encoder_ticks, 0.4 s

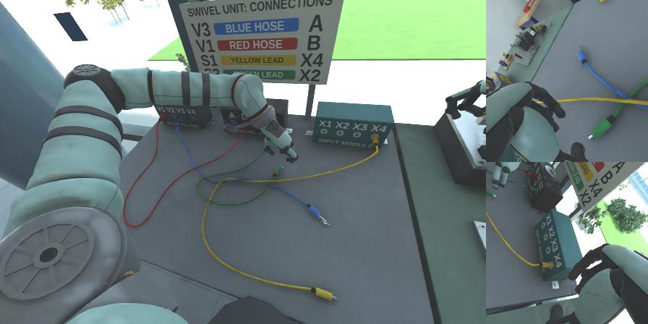R joints 112 57 -86 80 135 -63 -2, 618 -92 184, 0 0 -100, 48 87 0, 23, tips 14 15 91, 14 64 92, 6 37 62. L joints 91 81 -87 104 -66 57 96, 500 218 48, 8 0 -100, 4 100 0, 23, tips 14 -15 91, 14 -64 91, 6 -36 62. Torso joints 166. Base. Head 36 39. Camera 181 51 457, 47 46 -75, 57 -81 -13
3319,2700,1070,2960,3588,1336,2022,23,14,15,91,14,64,92,6,37,62,3087,2965,1059,3235,1293,2700,3144,23,14,-15,91,14,-64,91,6,-36,62,166,0,0,2048,2459,2487

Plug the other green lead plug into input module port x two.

3320,2700,1070,2960,3588,1336,2022,23,14,15,91,13,64,91,6,37,62,3080,2964,1060,3239,1295,2695,3138,21,14,-18,90,14,-61,91,6,-37,61,166,0,0,2048,2459,2487
